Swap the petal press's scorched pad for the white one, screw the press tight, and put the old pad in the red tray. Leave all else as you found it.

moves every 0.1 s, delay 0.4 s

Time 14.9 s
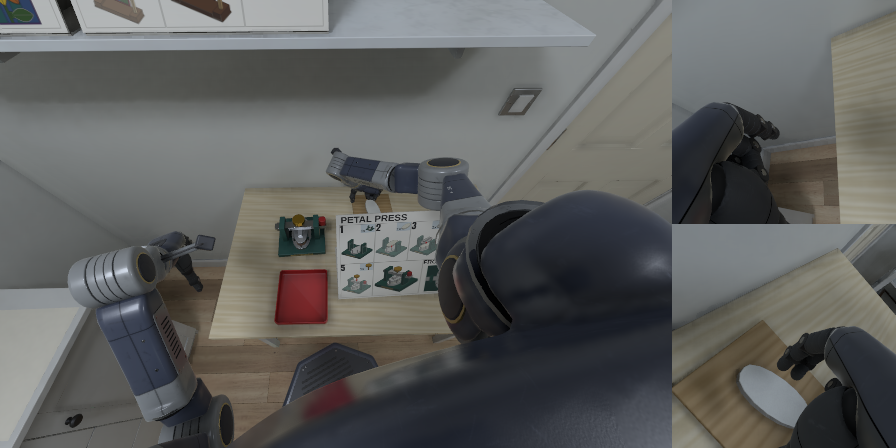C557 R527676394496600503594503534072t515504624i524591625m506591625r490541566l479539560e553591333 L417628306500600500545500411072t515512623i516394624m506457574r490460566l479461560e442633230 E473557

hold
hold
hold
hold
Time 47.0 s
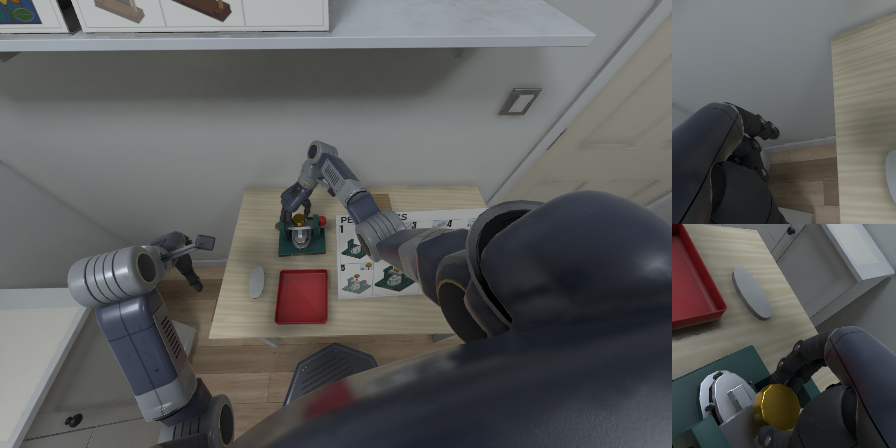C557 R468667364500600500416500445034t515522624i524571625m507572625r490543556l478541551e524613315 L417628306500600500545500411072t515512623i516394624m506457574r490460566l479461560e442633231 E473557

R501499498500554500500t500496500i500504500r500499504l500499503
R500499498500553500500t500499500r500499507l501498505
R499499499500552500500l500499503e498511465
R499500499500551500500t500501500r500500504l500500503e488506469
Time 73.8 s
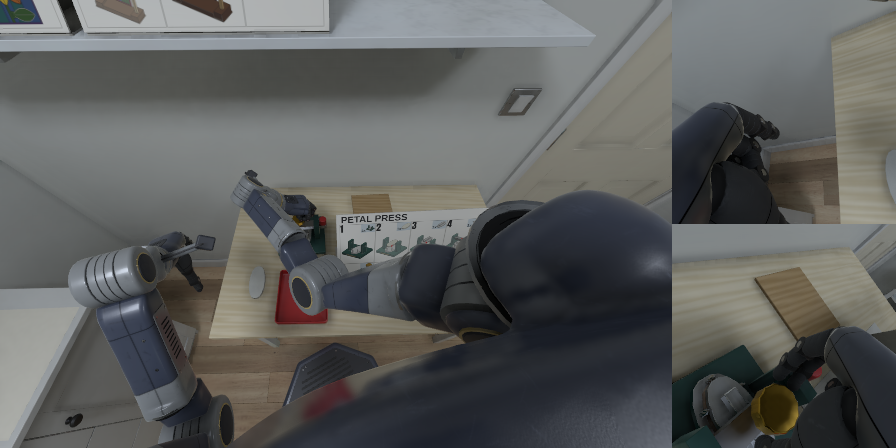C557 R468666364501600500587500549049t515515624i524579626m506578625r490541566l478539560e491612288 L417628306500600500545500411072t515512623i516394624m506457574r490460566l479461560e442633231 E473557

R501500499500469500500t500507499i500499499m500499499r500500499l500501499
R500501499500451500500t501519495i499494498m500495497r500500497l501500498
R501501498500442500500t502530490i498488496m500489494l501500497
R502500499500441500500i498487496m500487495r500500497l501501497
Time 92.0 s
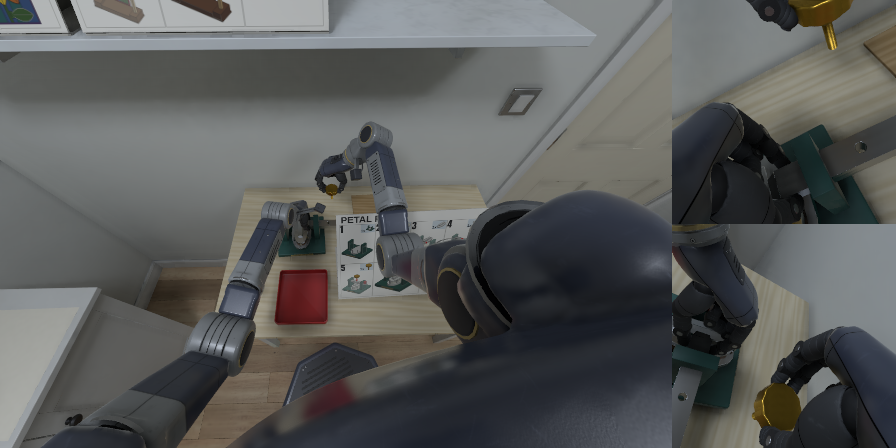C557 R495651382500600500403500524033t514523624i524571625m506572625r489543556l478541551e534621307 L475676365521598497508495400010t514470623i516435625m507455563r490458557l478458551e449619263 E473557

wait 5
Lt508472489r499499500
L500500498t505484495i502515495r500499500
L502501498500501500500t500498500i500501500r501500500
L502502498t500501500i500499500r500501500
L502502498t500502500i500498500
L498502498500500503500t500503500i500497500
L491500498500502510500t501509500i500493500m500501502r500501502l500501501
L486500497500505514500t501517500i500483500m500501506r500501504l500501503
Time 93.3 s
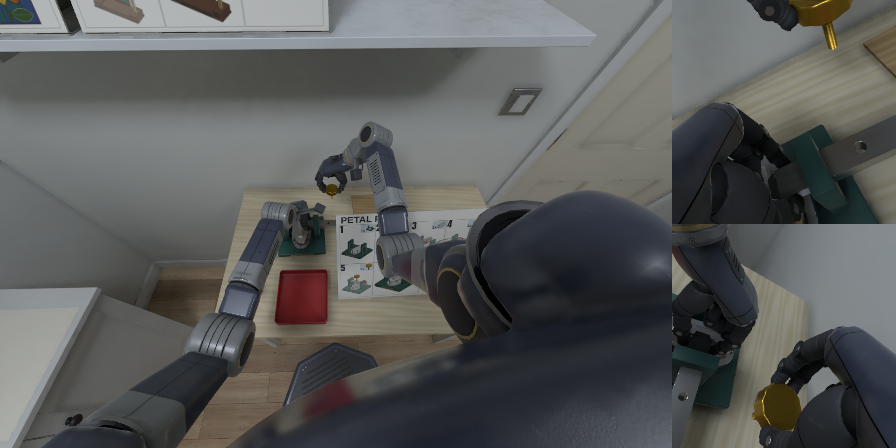C557 R495651382500600500403500524033t514523624i524571625m506572625r489543556l478541551e534621307 L475676365521598497507495400011t513471624i515435625m507455563r490457556l478458551e449619263 E473557

L485501497500505514500t501523501i500477501m500502507r500501503l501502505
L487504497500504511500t501523501i500475501m500501507r500501506l501503504
L491507498500502506500t501517500i500485500m499500506l501501504
L494507498i500494499r500500504l501501504
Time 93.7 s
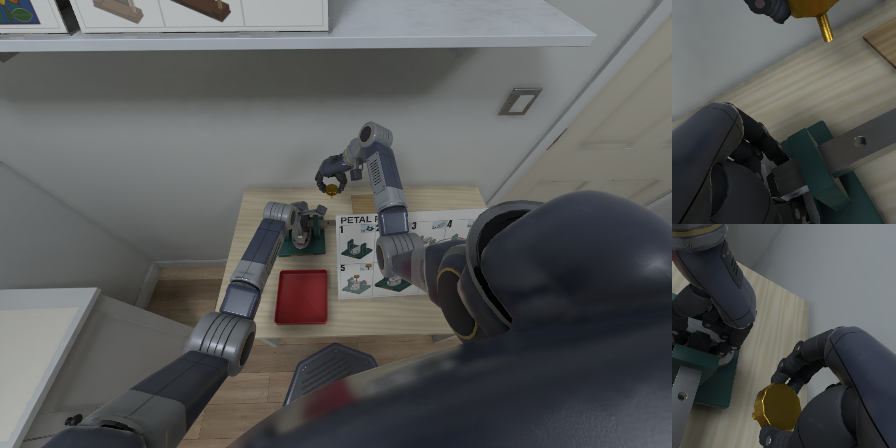C557 R495651382500600500403500524033t514523624i524571625m506572625r489543556l478541551e534621307 L473677364515599496506495400017t513475624i515430625m507456563r490458556l478458551e448619263 E473557

Lr500499503l500500503
Lr500500502l500500502
Li500496498r500500502
hold
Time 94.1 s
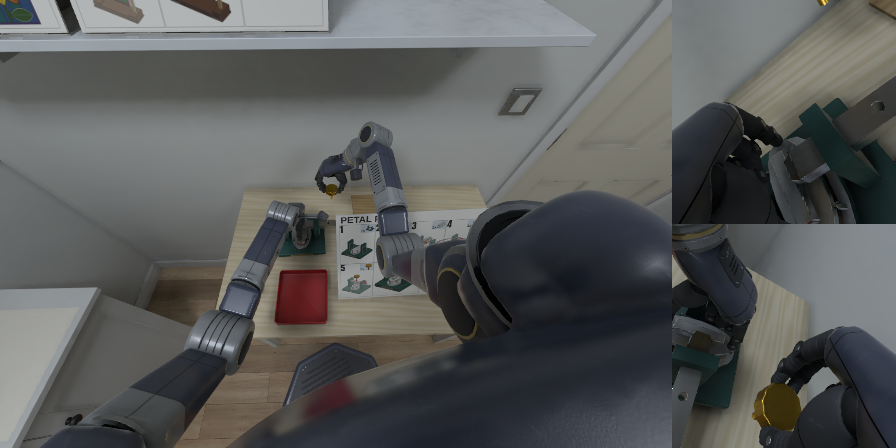C557 R495651382500600500403500524033t514523624i524571625m506572625r489543556l478541551e534621307 L467679364499600495500495400057t515501625i515401626m507457572r490460563l478461556e448618264 E473557

Lt500492500i500500498
L500499498500501500500t500487500i500505498
Lt500488500i500505499
Lt500488500i500509499
Lt500496500i500505500
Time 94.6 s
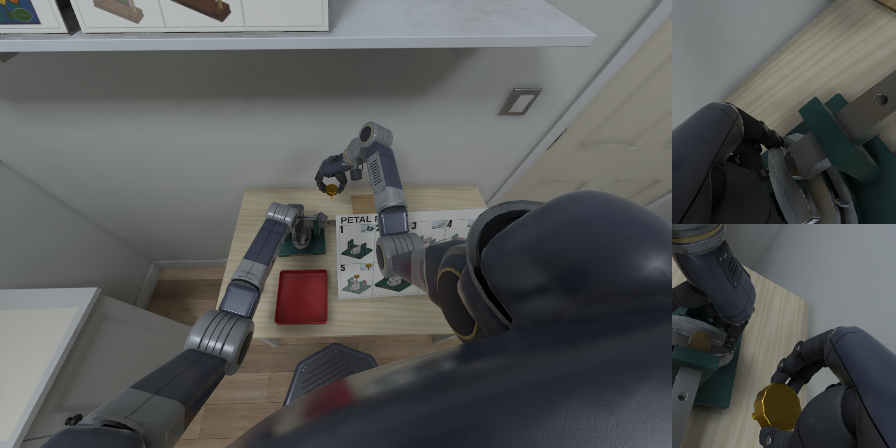C557 R495651382500600500403500524033t514523624i524571625m506572625r489543556l478541551e534621307 L467680364499600496501496400058t515504624i515405627m506457574r490460566l478461559e448618264 E473557

Lt501485499i501517500m501500498r500500498l501500498
L500498499t501473497i502529498m501500497r500500497
L500496499t502468495i503534496l501500497
L499493499500499500500t502466494i503534495m500500497r500500497
L499491499m500500497r500500497l500500498
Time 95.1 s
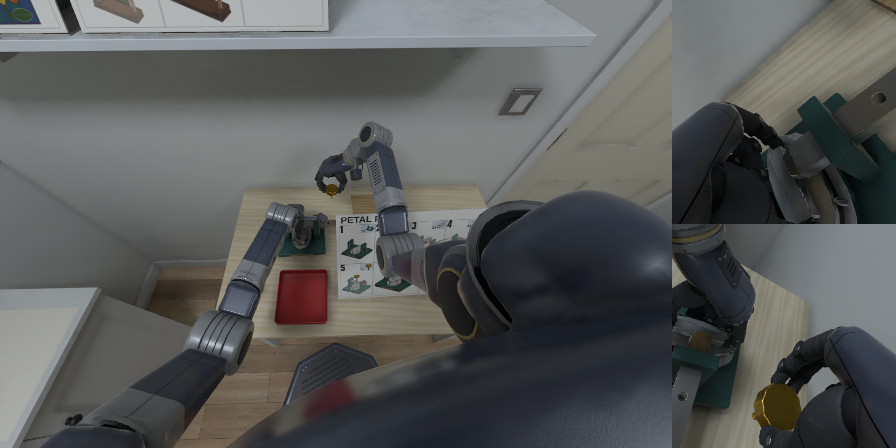C557 R495651382500600500403500524033t514523624i524571625m506572625r489543556l478541551e534621307 L467680363498600495500495400045t515493624i515410625m506457574r490460566l478461559e448619264 E473557

L499491498m500500497r500500497l500500498
L497493498m500500497r500500497l500500498
L494495498
L491497498m500500497r500499497l500499498
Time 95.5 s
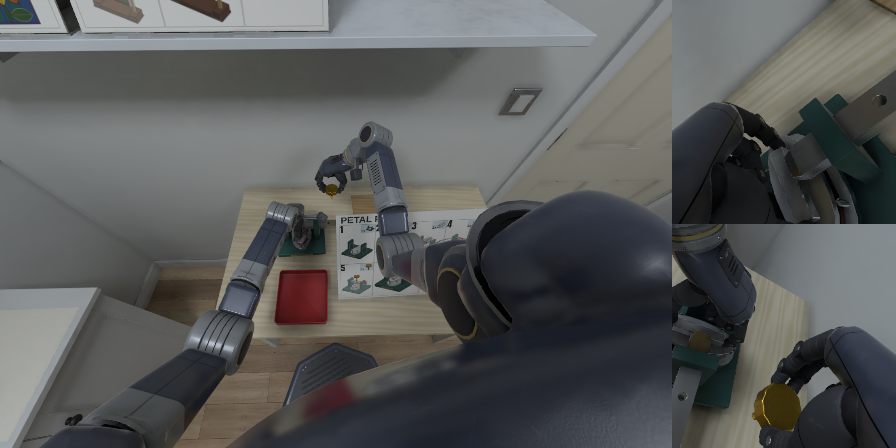C557 R495651382500600500403500524033t514523624i524571625m506572625r489543556l478541551e534621307 L467679363498600495500495400043t515492624i516412625m507457570r490460563l479461557e448618264 E473557

L490498497
L492497498
L496494498t503466494i501534495m500499498r499499498l500499498
L499489498
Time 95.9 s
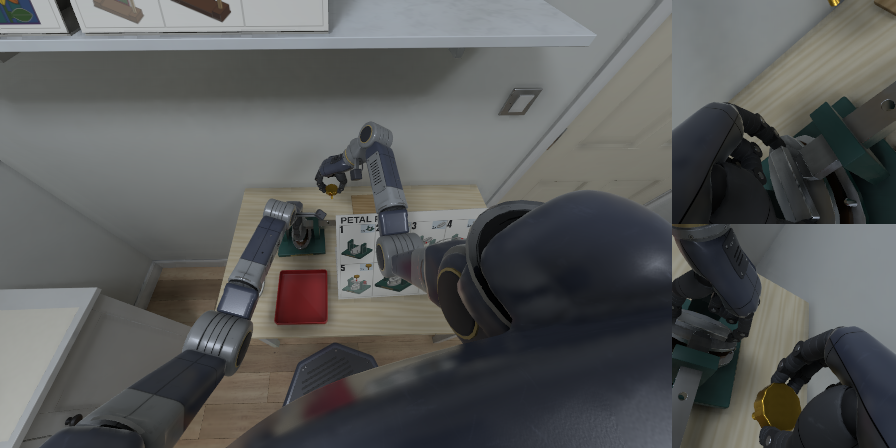C557 R495651382500600500403500524033t514523624i524571625m506572625r489543556l478541551e534621307 L466677363498600495500495400043t515492624i516411625m507457567r490460560l479461554e447619263 E473557

L500483498
L499476499m500499499r500498499l500499499
L499471499
L498467498
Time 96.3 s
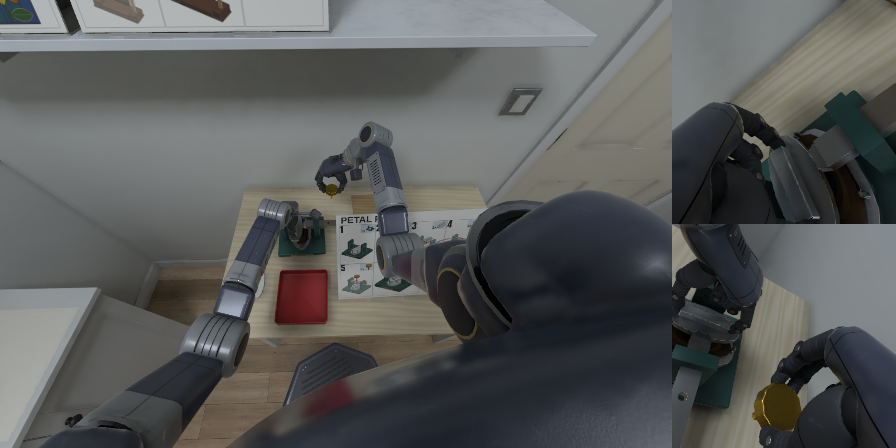C557 R495651382500600500403500524033t514523624i524571625m506572625r489543556l478541551e534621307 L463676363498600495501495400043t515492624i516411625m507456564r490459557l478459552e446619263 E473557

L488470496
L468479492
L454492488
L450505487
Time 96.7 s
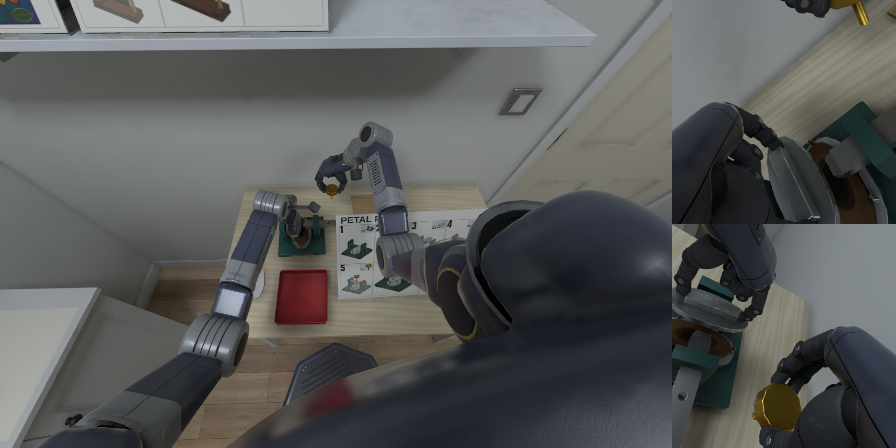C557 R495651382500600500403500524033t514523624i524571625m506572625r489543556l478541551e534621307 L462666363498600496501496400044t516492624i514412625m507455563r490457556l478458551e445619263 E473557

L455519487
L464533489
L474542491
L481544493
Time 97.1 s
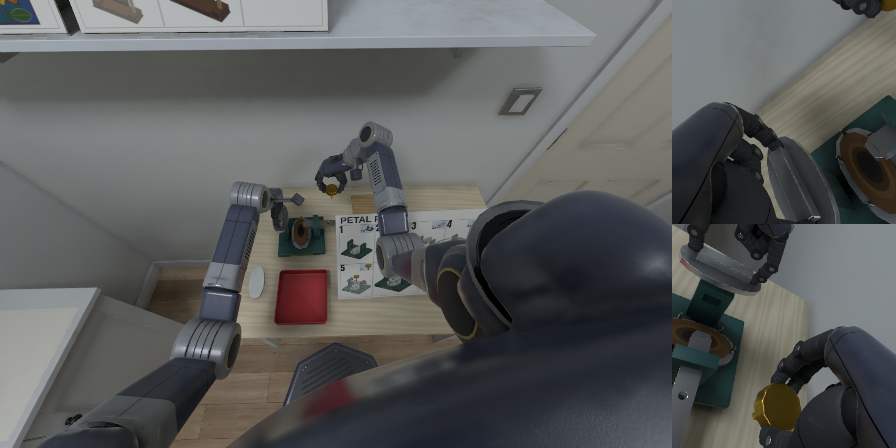C557 R495651382500600500403500524033t514523624i524571625m506572625r489543556l478541551e534621307 L450658361498600495501495400044t516492624i514412625m507455563r490457556l478458550e441621260 E473557

L487539495t501466494
L494531497
L498520498
L500508499
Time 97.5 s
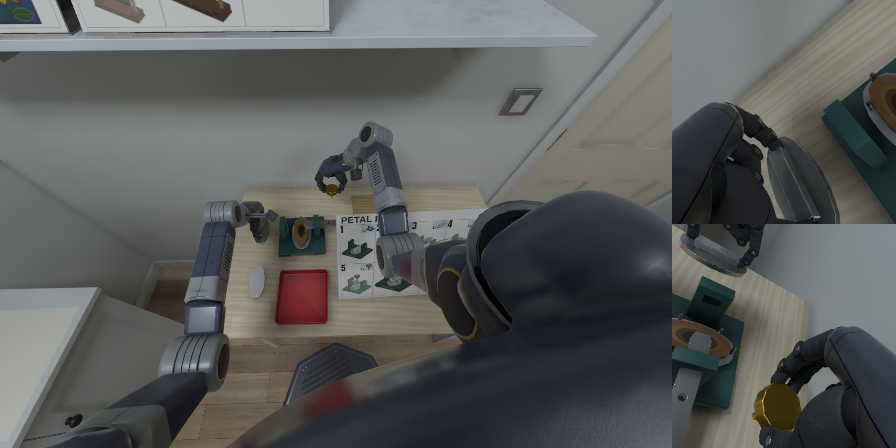C557 R496651382500600500403500524033t514523624i524571625m506572625r489543556l478541551e534621307 L435671357499600495500495400044t516492624i514412625m507455563r490457556l478458550e438623255 E473557

L501500499
hold
hold
hold
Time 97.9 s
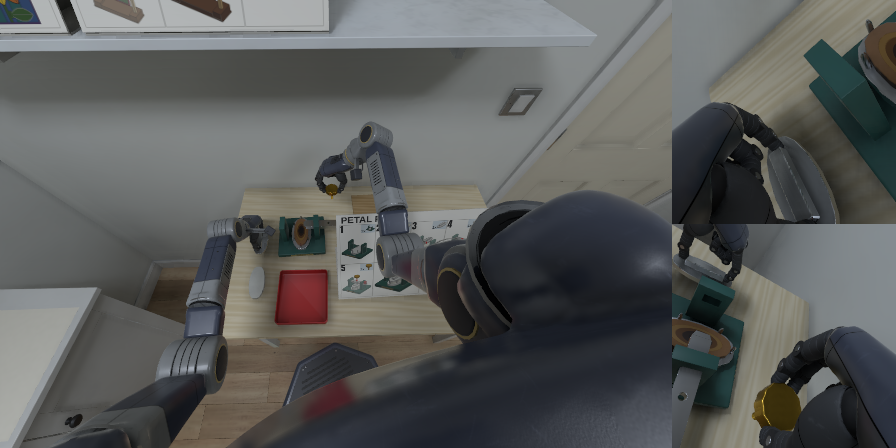C557 R496651382500600500403500524033t514523624i524571625m506572625r489543556l478541551e534621307 L431686355499600495501495400044t515492624i514412625m507455563r490457556l478458550e437624254 E473557

L500506498502501501500
L500513497503502501500
L501513497
L500508498501501500500
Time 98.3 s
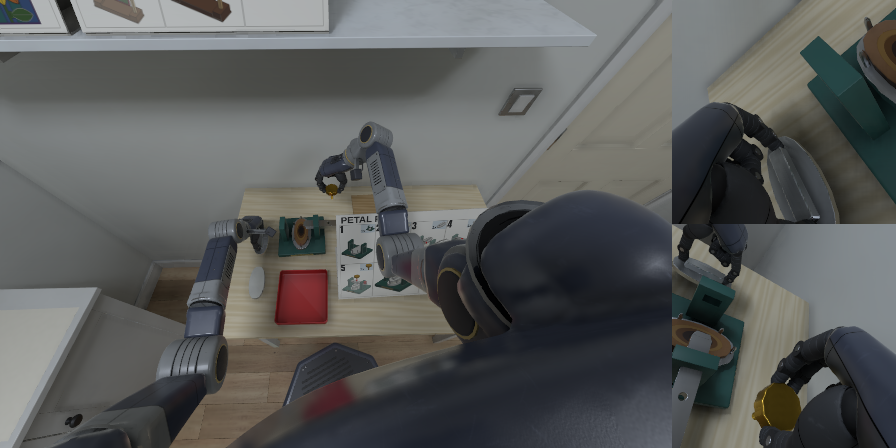C557 R496651382500600500403500524033t514523624i524571625m506572625r489543556l478541551e534621307 L431686356498600495501495400044t515492624i514412625m507455563r490457556l478458550e437624255 E473557

L500504498t500466494i504534495
hold
hold
Rt504529491i498484495 Lt500483499i501518500
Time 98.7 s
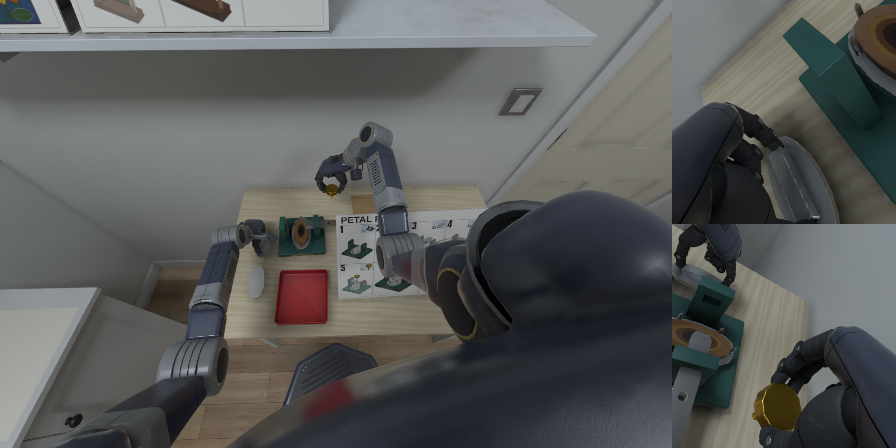C557 R496651382500600500403500524033t514523624i524571625m506572625r489543556l478541551e534621307 L431691355498600498499498400044t515492624i514412625m507455563r490457556l478458550e437624254 E473557

L500500499t501500500i499500500
Lt501502500i499499500
L500498499t501503500i499498500
L500486498t501503500i500497500
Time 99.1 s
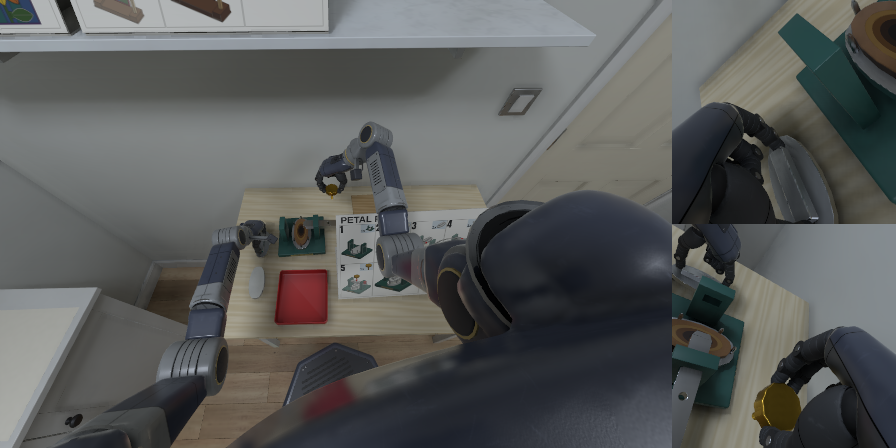C557 R495651382500600500403500524033t514523624i524571625m506571625r489543556l478541551e534621307 L431692355497600498498498400044t514492624i515411625m507455563r490457556l478458550e437624254 E473557

L501472498501501501500t501509500i500493500m500501503r500501502l500501501
L507462496503507503500i500493500m500501506r500504504l501503503
L513459495505514505500t500506500i500498500r500501505l500502504
L517462493507519507500t500501500m500500506r500501503l501501506
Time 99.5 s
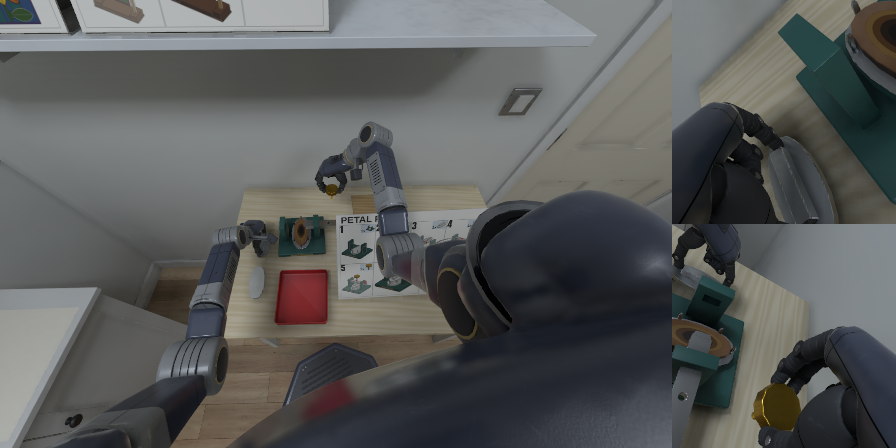C557 R495651382500600500403500524033t515523624i524570625m506571625r489543556l478541551e534621307 L431691355498600498498498400049t515495624i514408625m507455563r490457556l478458550e437624254 E473557

L520467493508522508500m500500506r500499505l501500505
L522473493508524508500
L523479494508524508500l500501502
L524485494508523508500m500500501r500500502
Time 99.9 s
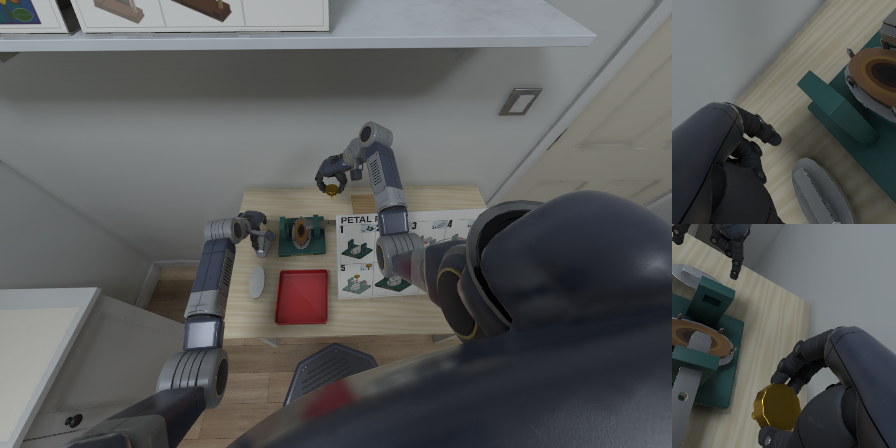C557 R495651382500600500403500524033t515523624i524570625m506571625r489543556l478541551e534621307 L435675354492600505484503401059t515504624i514403625m507456568r490459560l478460554e437626250 E473557

L525490494508523508500l500500501
L525494494509524508500
L524498495509524508500r500501501
L522500496509523508500
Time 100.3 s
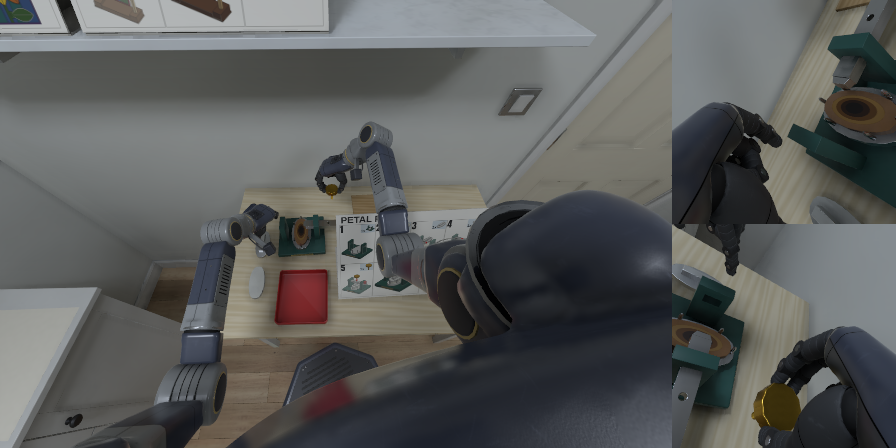C557 R495651382500600500403500524033t515523624i524570625m506571625r489543556l478541551e534621307 L444664353484596522450511414058t515503624i515404625m507456573r490459564l479461558e437628244 E473557

L520502497508523508500
L518504497508524509500
L516505498509524509500
L515509498509523508500
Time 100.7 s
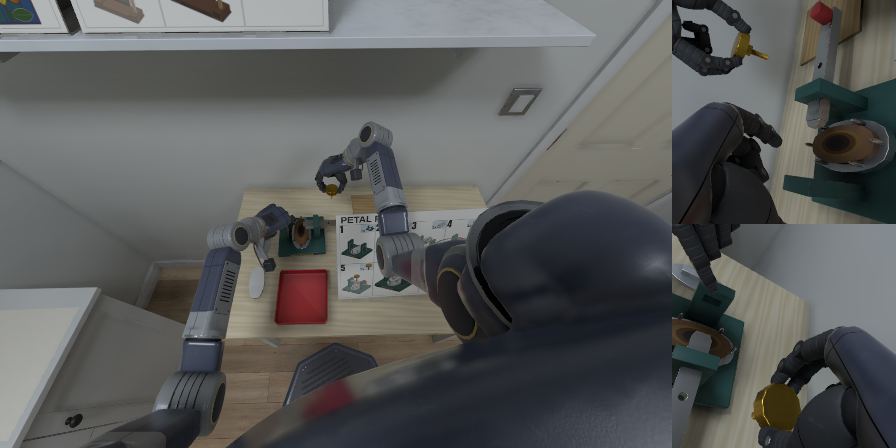C557 R495651382500600500403500524033t515523624i524570625m506571625r489543556l478541551e534621307 L455662352483590540422512439058t515503624i515404625m507456574r490459566l479461559e437629242 E473557

L514514498508522507500
L510521498506516506500
L506526499504510504500
Rt502530491 L503526499
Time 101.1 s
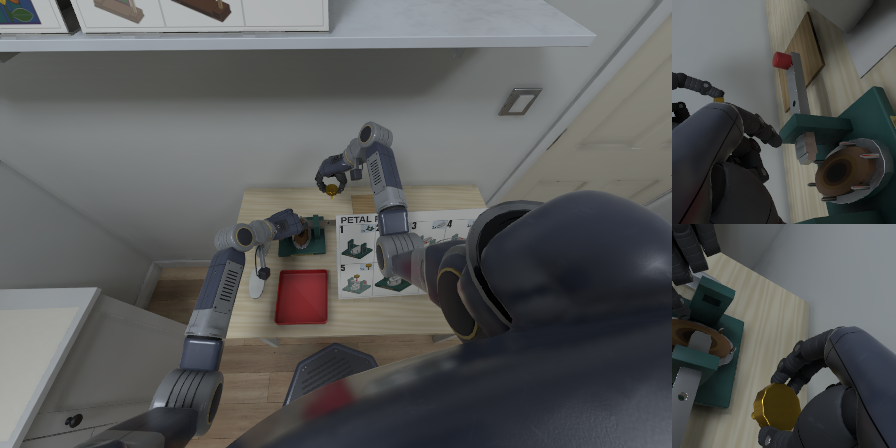C557 R495651382500600500403500524033t515523624i524570625m506571625r489543556l478541551e534621307 L463664352488582556404506472058t515503624i515404625m507456574r490460566l479461559e435629242 E473557

L500522498
L499513498
hold
hold
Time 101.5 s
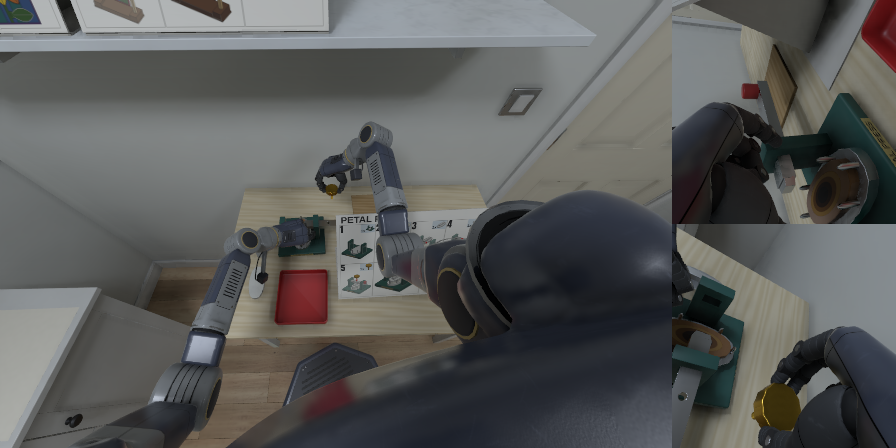C557 R495651382500600500403500524033t515523624i524570625m506571625r489543556l478541551e534621307 L468674352495577564400500493058t515503624i515404625m507456574r490460566l479461559e435628244 E473557

hold
L500501499t500492500i501508500
L500502501t500488500i501512500
L499503506t499488500i500511500
L499503509t500498500i500502500
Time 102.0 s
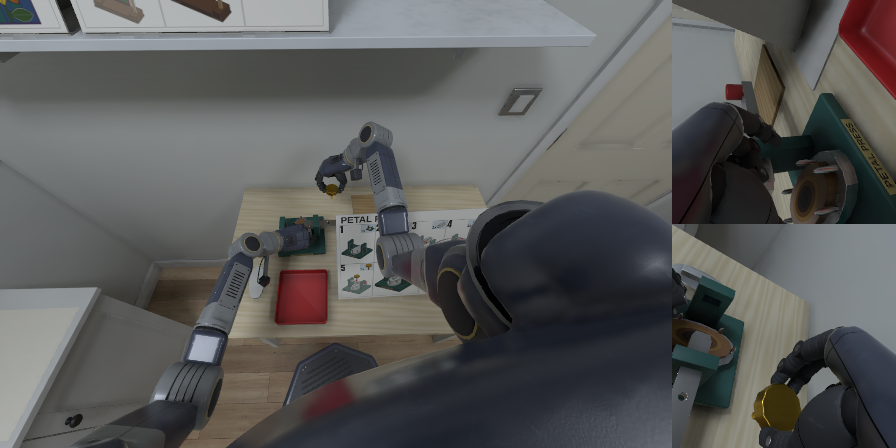C557 R495651382500600500403500524033t514522624i524570625m506571625r489543556l478541551e534621307 L468678352495577564400500493058t515503624i515404625m507456574r490460566l479461559e435628244 E473557

L499505510t500488499i500512499m500500499r500500499l500500499
L499507508t500497500i500503500m500500501r500500501l501500500
L499509504t500497500
L499510501r500500501l500500501
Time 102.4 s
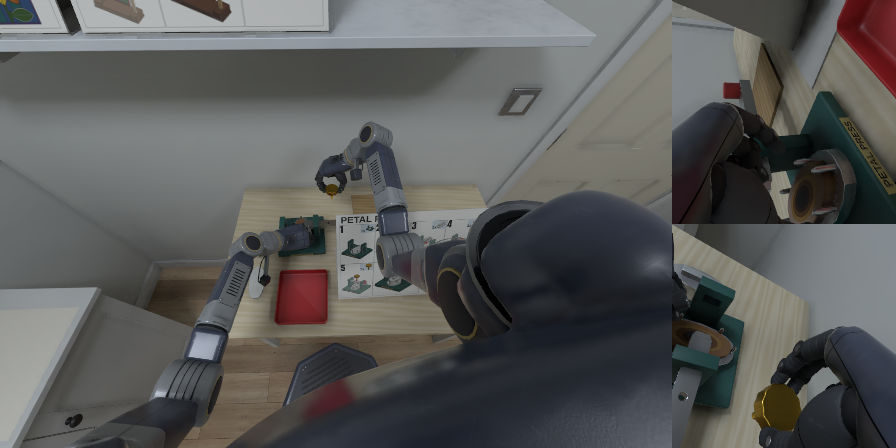C557 R495651382500600500403500524033t514522624i524570625m506571625r489543556l478541551e534621307 L468680353495577564400500493042t515493624i515415625m507456574r490460566l479461559e435628246 E473557

L499508500
L500507499
hold
hold
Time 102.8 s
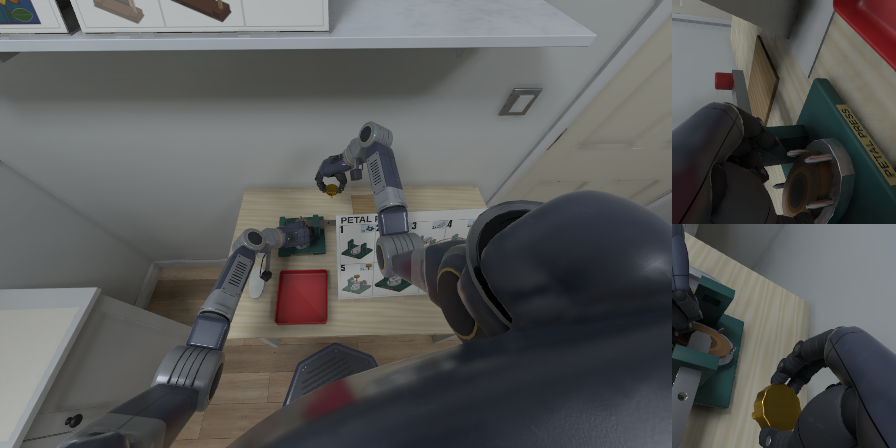C557 R495651382500600500403500524033t514522624i524570625m506571625r489543556l478541551e534621307 L467683357495577564400500493034t515487624i515420625m507456574r490460566l479461559e435625251 E473557

hold
hold
Lt500495500i500504500
L500499498500501500500i500510500
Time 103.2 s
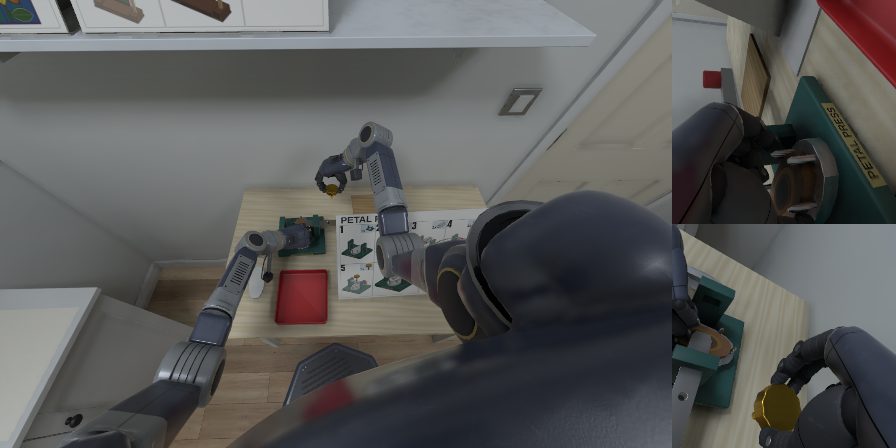C557 R495651382500600500403500524033t514522624i524570625m506571625r489543556l478541551e534621307 L467686358495577564400500493035t515488625i515419625m507456575r490460566l478461560e436625252 E473557

Rt504531490 Lt500495500i500505500
Lt500501500
L499496499501499500500t500493499i501506499m500500499r500500499l501500499
L499493499t501487498i502513498m500500497r500500497l501500497
L500491498502500500500t501481497i502518497
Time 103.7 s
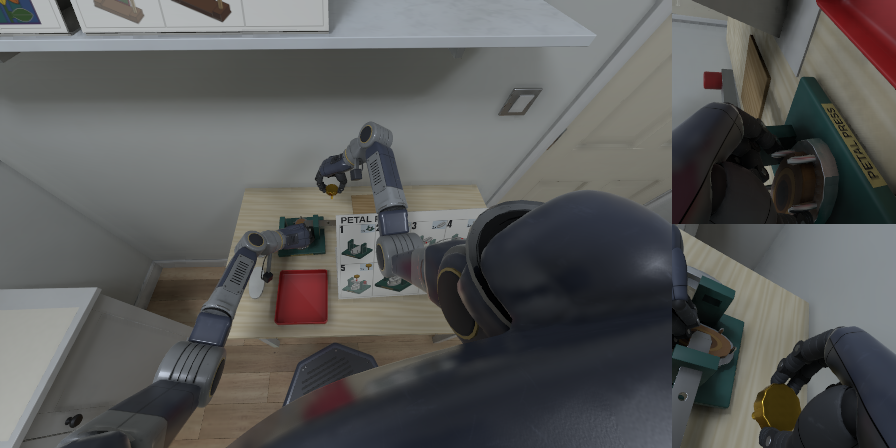C557 R495651382500600500403500524033t514522624i524570625m506571625r489543556l478541551e534621307 L467686357496577564400500493030t515485625i515423626m507456575r490460566l478461560e435625252 E473557

L500489498t501483497m500500497r500500497
L500489498502500500500t501482497i501518496m500500497r500500497l501500498
L499490498m500500497r500500497l501500498
L499493496m500500497r500500497l500500498
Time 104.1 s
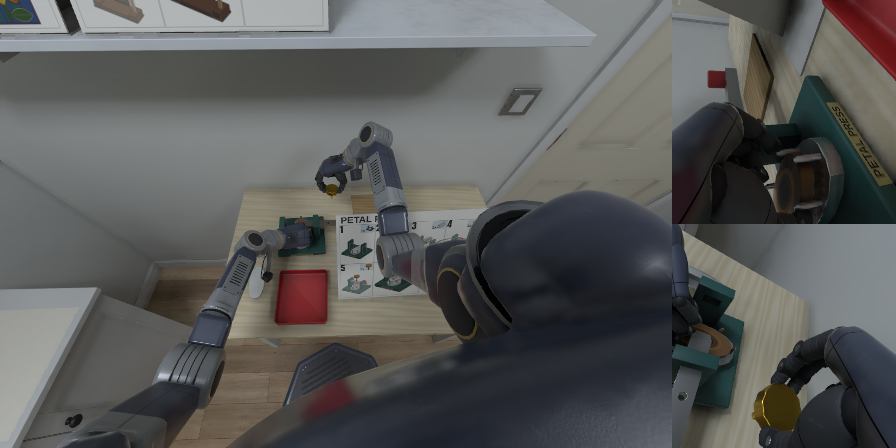C557 R495651382500600500403500524033t514522624i524570625m506571625r489543556l478541551e534621307 L467685358495576565400500493028t515483624i516424625m507456573r490460565l479461558e435625251 E473557

L500495493m500500497r500500497l500500498
L500497489
L499498486m500500497r500499497l500499498
L494499489
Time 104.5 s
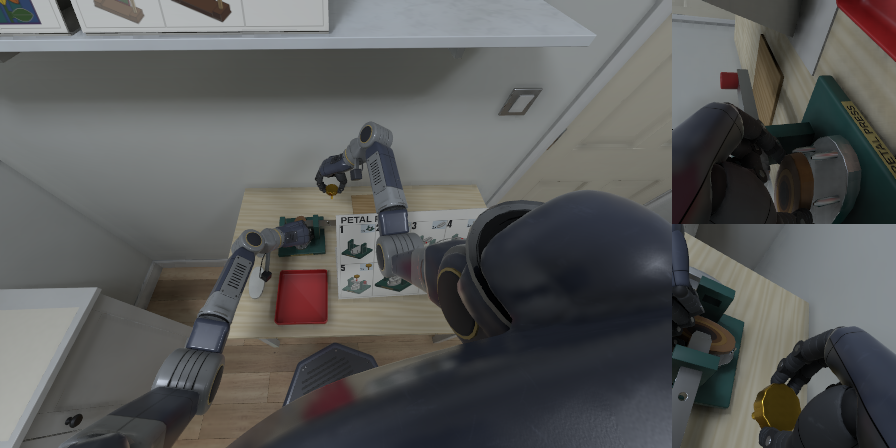C557 R495651382500600500403500524033t514522624i524570625m506571625r489543556l478541551e534621307 L467681357495574567400500493028t515483624i515425625m507456569r490460561l479461555e435626249 E473557

L489499493m500500497l500499498
L490497496
L494494499m500499498r499499499l500499499
L497486499
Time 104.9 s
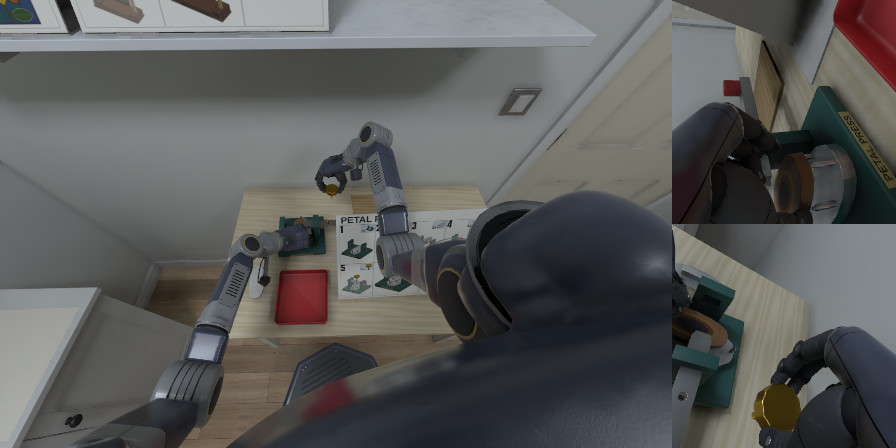C557 R495651382500600500403500524033t514522624i524570625m506571625r489543556l478541551e534621307 L467680353495575566400500493028t515483624i515425625m507456566r491460558l479460553e435628245 E473557

L499478499
L500472498r500498499
L500469498
L501469496
